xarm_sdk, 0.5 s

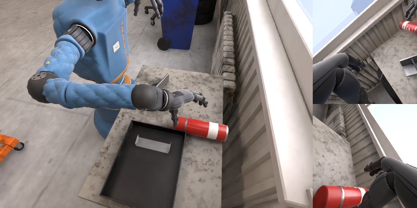R 627 -436 955, 38 1 -93, 56 80 23, 96, tips 17 -13 122, 29 106 123, 6 107 125, -18 107 121. L 365 -26 1108, 0 0 -100, -100 0 0, 96, tips 17 13 122, 29 -106 123, 6 -107 125, -18 -107 121. Camera 627 -788 1439, -19 59 -79, 97 26 -5
right.set_servo_cartesian([626.8, -436.0, 954.5, 165.9, 17.3, 140.7])
right.set_gripper_position(850)
right.move_thumb(17.0, -12.6, 122.0)
right.move_index(29.1, 106.3, 123.4)
right.move_middle(5.6, 107.1, 124.6)
right.move_ring(-18.0, 107.0, 120.8)
left.set_servo_cartesian([364.8, -26.3, 1108.5, 179.9, 0.1, -90.0])
left.set_gripper_position(850)
left.move_thumb(16.9, 12.6, 122.0)
left.move_index(29.1, -106.0, 123.5)
left.move_middle(5.6, -106.9, 124.6)
left.move_ring(-18.0, -107.0, 121.0)

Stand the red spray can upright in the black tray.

right.set_servo_cartesian([644.4, -429.6, 946.7, 171.2, 23.3, 159.1])
right.move_index(29.4, 106.5, 123.4)
right.move_middle(5.6, 107.3, 124.6)
right.move_ring(-17.7, 107.2, 120.6)
left.set_servo_cartesian([364.7, -26.5, 1108.7, 180.0, 0.1, -90.0])
